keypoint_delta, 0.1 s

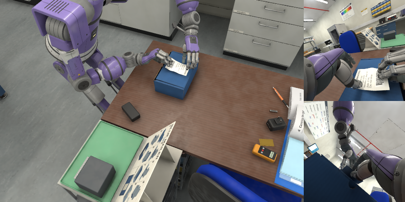R 51 918 929, 86 34 -38, 37 -93 1, 0, tips 16 43 124, 22 53 125, 4 52 125, -12 47 121. L 132 907 902, -19 91 -37, -21 33 92, 57, tips 15 -11 125, 21 -87 126, 4 -79 126, -13 -81 122. Base. Camera 1771, -3 80 60, 100 4 0

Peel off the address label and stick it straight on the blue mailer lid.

R500500500498505500502497500t500515494i499490495m500493496r500499500 L497501496501498492498503506t500496500i500503500m500506500r500505500 B500500500
